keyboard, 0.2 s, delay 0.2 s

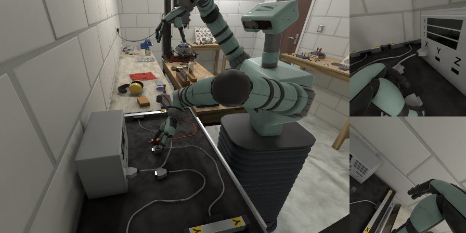R -12 103 752, 0 100 0, -100 0 -9, 81, tips 13 -10 103, 18 89 104, 3 89 105. L -66 431 526, -62 78 -14, -22 0 98, 28, tips 13 -11 105, 13 -67 105, 5 -36 62. Base. Camera 468, 0 51 86, 100 -1 0

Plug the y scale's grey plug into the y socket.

L> f7
